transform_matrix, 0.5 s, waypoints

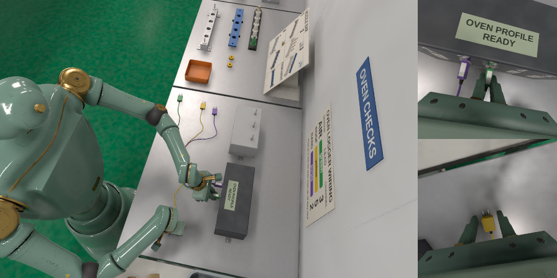R 473 -100 14, 0 0 -100, -100 -1 0, 42. L 611 67 51, 49 0 -87, 0 -100 0, 12. Base. Camera 625 -310 1143, -7 50 -86, 98 20 4
right matrix: 0.012 -1.000 0.004 0.473 -1.000 -0.012 0.002 -0.100 -0.002 -0.004 -1.000 0.014; gripper: 0.042
left matrix: 0.870 0.003 0.493 0.611 0.001 -1.000 0.003 0.067 0.493 -0.002 -0.870 0.051; gripper: 0.012
base: 0.000 0.000 0.000

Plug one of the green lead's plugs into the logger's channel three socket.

right matrix: 0.019 -1.000 0.003 0.473 -1.000 -0.019 0.005 -0.101 -0.005 -0.003 -1.000 0.014
left matrix: 0.869 0.009 0.495 0.623 0.008 -1.000 0.003 0.069 0.495 0.002 -0.869 0.052; gripper: 0.000
